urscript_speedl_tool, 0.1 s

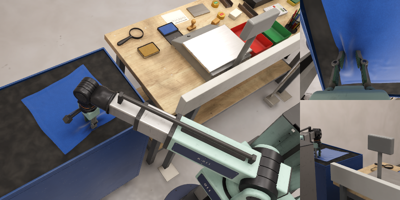R -122 1018 542, 0 100 0, -68 0 73, 33. Base. Camera 1117, 10 83 55, 99 -12 0

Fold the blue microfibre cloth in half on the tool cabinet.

speedl(in_tool([0.002, 0.012, -0.001, 0.00, 0.00, 0.00]), a=5)
rq_move(174)
set_base([0.000, 0.000, 0.00])
